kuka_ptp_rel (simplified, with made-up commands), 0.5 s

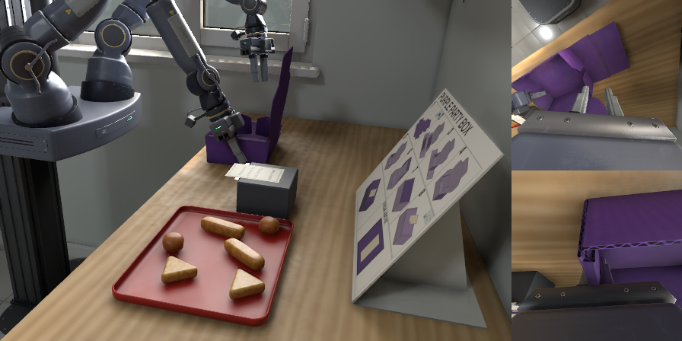R joints -45 64 -33 100 -24 3 49, 551 -32 24, 49 1 -87, -5 100 -2, 10. L joints 29 28 27 92 -26 53 -25, 519 284 178, 18 -18 -97, 52 85 -6, 30. Torso joints 561. Base. Camera 817 -1092 437, -19 90 -38, 97 23 5

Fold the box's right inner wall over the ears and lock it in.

R: PTP_REL {A1 -0.58, A2 0.31, A3 -0.66, A4 0.23, A5 0.13, A6 -0.40, A7 0.20}
R: GRIP(6.9)
L: PTP_REL {A1 5.22, A2 -5.13, A3 -2.28, A4 -0.16, A5 7.58, A6 -4.66, A7 19.46}
L: GRIP(17.9)
